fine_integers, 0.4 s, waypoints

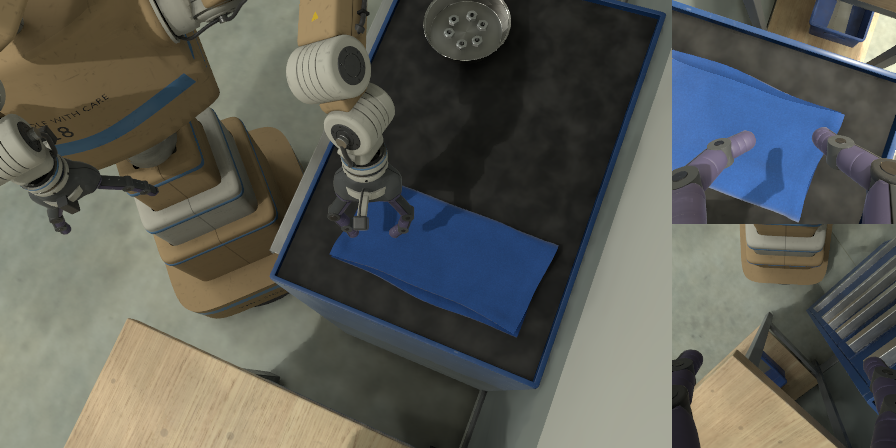R 283 5 1120, 0 0 -100, 0 100 0, 126, tips 0 -74 146, 0 74 147. L 466 368 1066, 30 -14 -94, -41 -91 0, 45, tips 0 31 146, 0 -31 146. Camera 715 351 1947, -30 -3 -95, 37 92 -15
28330,466,112050,16,-31402,28,12610,0,-7439,14612,0,7365,14673,46639,36839,106622,29558,-6389,5086,4534,0,3111,14604,0,-3083,14627

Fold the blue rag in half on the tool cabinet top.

28373,480,112041,12,-31396,41,12610,0,-7436,14613,0,7360,14675,47949,42569,113242,28858,-6638,6688,4536,0,3109,14609,0,-3083,14620
